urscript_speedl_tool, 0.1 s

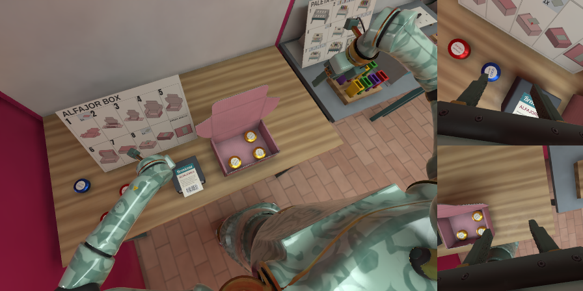R 359 495 424, -8 98 19, 92 0 39, 66. L -194 696 172, -22 94 26, 76 0 65, 76. Base. Camera 1636, 3 93 36, 100 -3 0

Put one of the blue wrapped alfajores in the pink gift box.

speedl(in_tool([0.000, 0.000, 0.000, 0.00, 0.00, 0.00]), a=5) # right
rq_move(103) # right
speedl(in_tool([0.106, -0.206, 0.048, 0.16, 0.23, -0.42]), a=5) # left
rq_move(78) # left
set_base([0.000, 0.000, 0.00])
